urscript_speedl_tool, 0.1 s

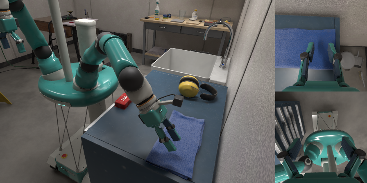R -528 263 739, 0 100 0, -89 0 46, 96. L 118 417 378, 57 77 -29, -46 0 -89, 35. Camera 491, 1 53 85, 100 -2 0

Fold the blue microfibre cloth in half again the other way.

speedl(in_tool([0.003, 0.000, 0.001, 0.00, 0.00, 0.00]), a=5) # right
rq_move(0) # right
speedl(in_tool([-0.028, 0.090, 0.037, -0.01, 0.10, -0.02]), a=5) # left
rq_move(163) # left
